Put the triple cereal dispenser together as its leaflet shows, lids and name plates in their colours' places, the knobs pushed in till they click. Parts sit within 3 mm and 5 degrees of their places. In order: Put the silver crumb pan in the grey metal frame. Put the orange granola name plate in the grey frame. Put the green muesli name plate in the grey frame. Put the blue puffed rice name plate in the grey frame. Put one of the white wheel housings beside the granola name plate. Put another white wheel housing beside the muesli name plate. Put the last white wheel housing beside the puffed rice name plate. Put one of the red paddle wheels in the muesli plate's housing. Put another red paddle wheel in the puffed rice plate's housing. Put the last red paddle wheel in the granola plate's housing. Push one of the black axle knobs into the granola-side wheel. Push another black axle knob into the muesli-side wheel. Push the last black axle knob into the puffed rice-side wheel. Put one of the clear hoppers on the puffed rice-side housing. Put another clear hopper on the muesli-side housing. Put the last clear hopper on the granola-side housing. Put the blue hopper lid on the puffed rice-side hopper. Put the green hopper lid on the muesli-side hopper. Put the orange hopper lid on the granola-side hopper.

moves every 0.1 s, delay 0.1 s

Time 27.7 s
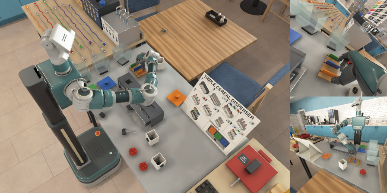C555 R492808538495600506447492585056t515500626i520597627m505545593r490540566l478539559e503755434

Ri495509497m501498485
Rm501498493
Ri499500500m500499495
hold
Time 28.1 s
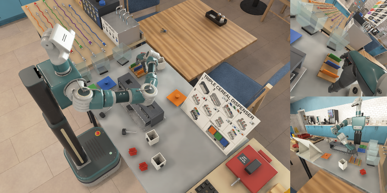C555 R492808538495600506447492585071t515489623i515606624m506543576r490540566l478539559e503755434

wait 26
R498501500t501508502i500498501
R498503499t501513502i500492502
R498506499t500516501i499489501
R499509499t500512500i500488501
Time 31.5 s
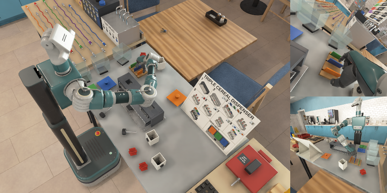C555 R492816537495600506447492585037t515512625i515584626m506543574r490540566l478539559e501760434

R499511500t500509500i500488500
Rt500508500i500488500
Rt500499500i500497500
Rt500504499i500495499m500500499r500500499l501500499
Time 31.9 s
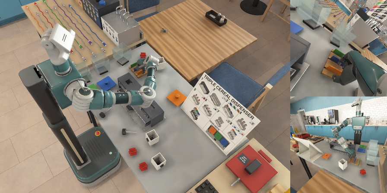C555 R492820537495600506447492585018t515524625i515571626m506543574r490540566l478539559e501762435

Rt500502500i500496500m500500501r500500501l501500500
Rt500505500i500495500m500500501
Rt500504500i500496500r500500501l500500501
Rt500505500i500494500
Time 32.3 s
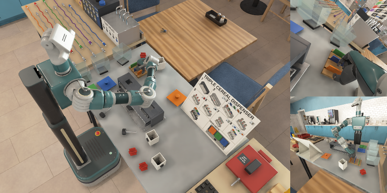C555 R492820537495600506447492585014t515526625i515567626m506543574r490540566l479539559e501762435

Rt500505500
Rt500505500i500495500
Rt500505500i501494500
Rt500505500i501494500
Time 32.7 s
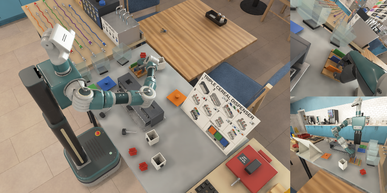C555 R492820537495600506447492585005t515532625i516561626m506543575r490540566l479539560e501762435

Rt500505500i501494500
Rt499505500i500494500
Rt499505500i500495500
hold
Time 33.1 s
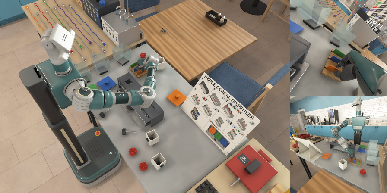C555 R492820537495600506447492585000t515537625i516554626m506543575r490540566l479539560e501762435

Rt501505498i501494498m500500499r500500499l500500499
Rm500500497r500500497l500500498
Rl500500497
Ri501498499m500500497r500500497
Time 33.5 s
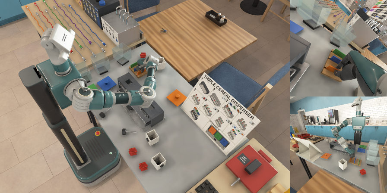C555 R492820537495600506447492585000t515536625i517551625m506543573r490540565l479539558e501762435

Ri500499499m500500497r500501498l500501498
hold
Rm500500498r500501498
hold
R498500499
hold
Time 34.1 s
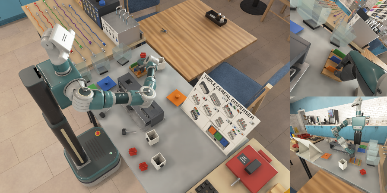C555 R492820537495600506447492585000t515536625i517550625m506543569r490541561l478540556e501762435

hold
hold
R499489500
R499478500
R499471501e506484499
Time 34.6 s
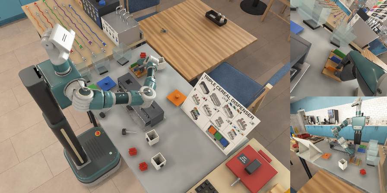C555 R492817537495600506447492585000t515536625i517550625m506543569r490541561l478540556e502760434

R499475500
R498484500
hold
hold
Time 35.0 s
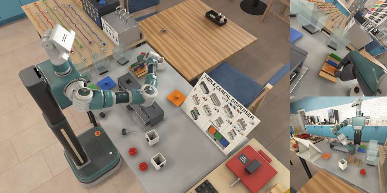C555 R492809537495600506447492585000t515536625i517550625m506543569r490541561l478540556e503756433

hold
R498489500500499500500
R497478498500497500500
R494465492500492500500
R489461484499486500500
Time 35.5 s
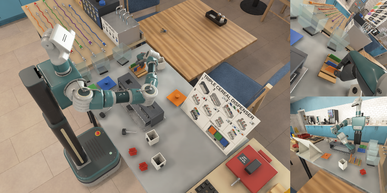C555 R492804536495600506445492583000t515536625i517550625m506543569r490541561l478540556e504753433

R484462477498479500500e504485496
R480469472498473501500e503487498
R478479469497470501500e502490499
R477486467497469500500
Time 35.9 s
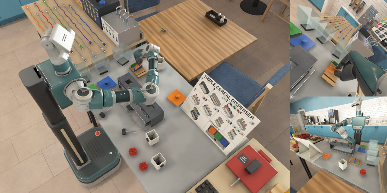C555 R486790526493600503423493563000t515536625i517550625m506543569r490541561l478540556e506748431

R476491467497468500500
R477493467497468500500
R476495467497468500500
R476496467497468499500e500496502
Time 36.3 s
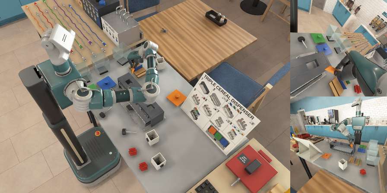C555 R478786513494600497403495525000t515536625i517550625m506543569r490541561l478540556e506747431

R476497467497468499500
R477499467497469499500
R477501469498470500500
R478502470498471499500
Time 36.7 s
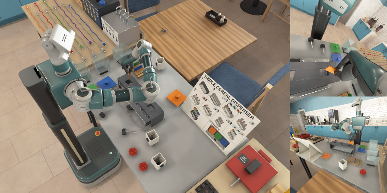C555 R469785499498600493401497483000t515536625i517550625m506543569r490541561l478540556e506746432

R481504474498475499500e499499504
R484506479498480499500e500494503
R489508486499486499500e501492501
R492509491499491499500e501494500
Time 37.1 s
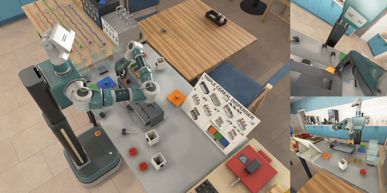C555 R463787489502600491412498453000t515536625i517550625m506543569r490541561l478540556e506745432

R495509496499495500500e500499501
R497508498
R498505500500500500500
hold
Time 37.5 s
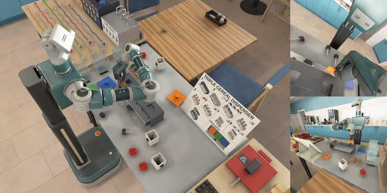C555 R462791488503599490415498447000t515536625i517550625m506543569r490541561l478540556e506745433

hold
R499503500500501500500
R499506500500502500500
R499507501
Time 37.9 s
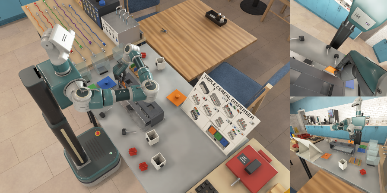C555 R462792488503600491415498448000t515536625i517550625m506543569r490541561l478540556e506746432

R500505501
R501503502
R502502502
R501502502
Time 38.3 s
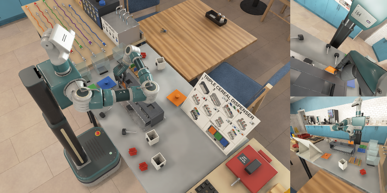C555 R462793488503600491414498449000t515536625i517550625m506543569r490541561l478540556e506746432

R499504501
R498504501
R497504502
R498504501502500501500
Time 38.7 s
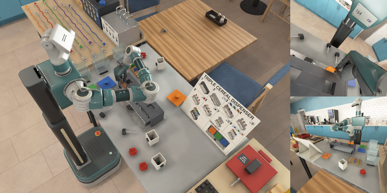C555 R463795489503600491414498449000t515536625i517550625m506543569r490541561l478540556e505747433

R499507499504500502500
R500509497504500502500
R500511496504500502500
R499509498
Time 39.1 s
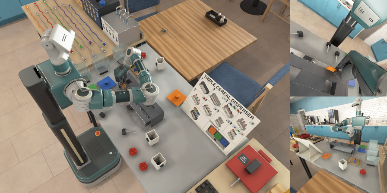C555 R462798488500600495414498449000t515536625i517550625m506543569r490541561l478540556e506750430

R499507499501500501500
hold
hold
hold
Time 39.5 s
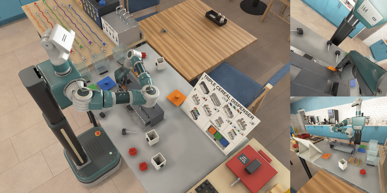C555 R463800488499600497414498449000t515536625i517550625m506543569r490541561l478540556e506751429

Rt501504499i500499500
Rt501500500i500501500
Rt500499500
Rt500498500i500501500
Rt500497500i500503501
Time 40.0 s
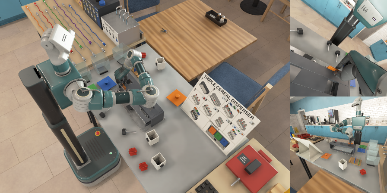C555 R462800488499600497414498449000t515535625i517551625m506543569r490541561l478540556e506751429

Rt500497500i499504501
Rt500491500i497517502m500500502r500500502l500500501
Rt500488500i498516500m500500504r500499503l500499502
Rt500487500i499512500m500500504l501499503
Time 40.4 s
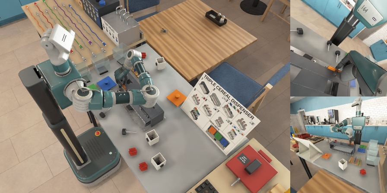C555 R462800488499600497414498449004t515531624i515558627m506543570r490541562l478540556e506751429

Rt500490499i500504498r500500502
Ri500499499m500500502r500500502
Rl500500501
Rt500499500
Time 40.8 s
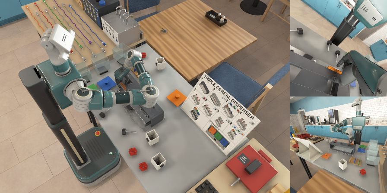C555 R463800488499600497414498449018t515521623i515565626m506543574r490540565l479539559e506751429

Rt500501501
Rt500502501
Rt500503501i500499500
Rt500504501
R498501500
Rt499505500
hold
R498496500t499506499
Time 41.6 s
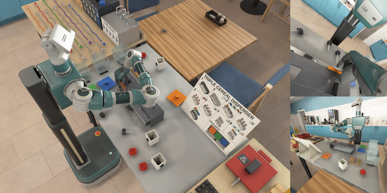C555 R463800488500600497414498449016t515523625i515563626m506543574r490540565l479539559e506751429

R498487500
R499477503500502500500t500501500i500502500e502487502
R501472507500505500500e502485503
R504478517500511501500t501500500e501488505
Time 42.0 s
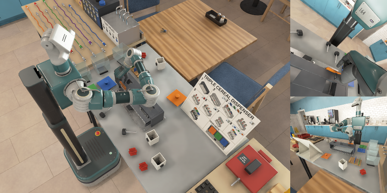C555 R463794488499600497413498450012t514527624i515564626m506543574r490540565l479539559e506747429

R507491530500520501500t501502500
R510502540500527501500
R511507546500530501500t500501500
R512509548501532501500
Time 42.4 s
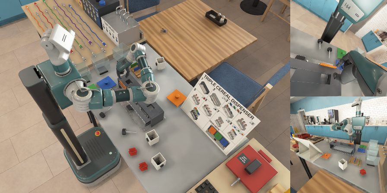C555 R466791501497600497403496477011t515528625i515565626m506544574r490540565l479539559e505747433

R511510549501533501500e495505513
R511510548501533500500e495503513
R511510549501533500500e495502513
R512511549502533500500
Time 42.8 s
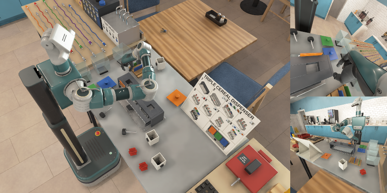C555 R470795520495600499402495521011t515528625i515565626m506544574r490540565l479539559e503748439

R512511549502533500500
R511511548502532500500
R511513547502531500500
R510514543502529500500
